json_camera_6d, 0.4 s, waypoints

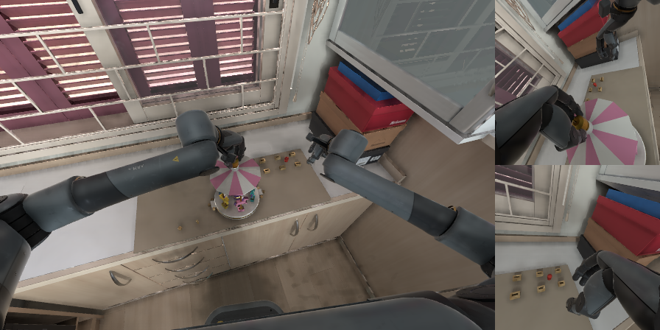R 233 -34 730, -28 49 82, 44 -70 57, 34, tips 16 22 124, 26 72 125, 6 72 124, -13 40 66. L -44 -13 631, -1 64 77, -52 66 -55, 20, tips 16 -29 123, 25 -66 124, 6 -64 124, -13 -40 60. Base. Camera 730, 0 -63 -78
{"right": {"position": [0.233, -0.034, 0.730], "rotation": [-0.853, -0.521, 0.024, 0.440, -0.696, 0.568], "gripper": 0.034, "thumb": [0.016, 0.022, 0.124], "index": [0.026, 0.072, 0.125], "middle": [0.006, 0.072, 0.124], "ring": [-0.013, 0.040, 0.066]}, "left": {"position": [-0.044, -0.013, 0.631], "rotation": [0.857, 0.401, -0.324, -0.516, 0.660, -0.546], "gripper": 0.020, "thumb": [0.016, -0.029, 0.123], "index": [0.025, -0.066, 0.124], "middle": [0.006, -0.064, 0.124], "ring": [-0.013, -0.040, 0.060]}, "base": [0.000, 0.000, 0.000]}

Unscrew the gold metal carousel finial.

{"right": {"position": [0.234, -0.033, 0.730], "rotation": [-0.850, -0.525, 0.031, 0.448, -0.692, 0.566], "gripper": 0.034, "thumb": [0.016, 0.022, 0.124], "index": [0.026, 0.072, 0.125], "middle": [0.006, 0.072, 0.124], "ring": [-0.013, 0.040, 0.066]}, "left": {"position": [-0.042, -0.013, 0.631], "rotation": [0.943, -0.256, 0.214, 0.333, 0.731, -0.595], "gripper": 0.005, "thumb": [0.018, -0.037, 0.121], "index": [0.024, -0.060, 0.123], "middle": [0.006, -0.060, 0.123], "ring": [-0.013, -0.041, 0.058]}, "base": [0.000, 0.000, 0.000]}
